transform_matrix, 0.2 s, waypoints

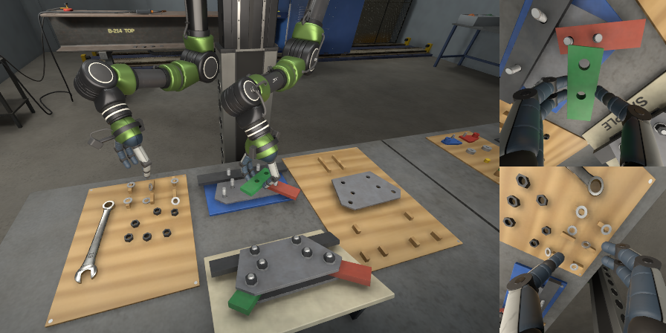R 354 -452 107, 0 0 -100, -82 -58 0, 55, tips 0 -37 146, 12 35 146, -12 35 146. L 471 -132 86, 0 0 -100, 83 55 0, 33, tips 0 24 144, 12 -26 147, -12 -26 146. Base. Camera 927 -317 537, -73 25 -63, 29 96 4
right matrix: 0.575 -0.818 -0.001 0.354 -0.818 -0.575 -0.003 -0.452 0.002 0.003 -1.000 0.107; gripper: 0.055; thumb: 0.000 -0.037 0.146; index: 0.012 0.035 0.146; middle: -0.012 0.035 0.146
left matrix: -0.552 0.834 0.003 0.471 0.834 0.552 0.000 -0.132 -0.001 0.002 -1.000 0.086; gripper: 0.033; thumb: 0.000 0.024 0.144; index: 0.012 -0.026 0.147; middle: -0.012 -0.026 0.146
base: 0.000 0.000 0.000

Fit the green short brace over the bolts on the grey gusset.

right matrix: 0.575 -0.818 -0.001 0.354 -0.818 -0.575 -0.003 -0.451 0.002 0.003 -1.000 0.107; thumb: 0.000 -0.036 0.146; index: 0.012 0.035 0.147; middle: -0.012 0.035 0.147
left matrix: -0.656 0.755 0.001 0.449 0.755 0.656 0.002 -0.194 0.000 0.002 -1.000 0.089; gripper: 0.018; thumb: 0.000 -0.019 0.117; index: 0.012 0.013 0.128; middle: -0.012 0.013 0.127
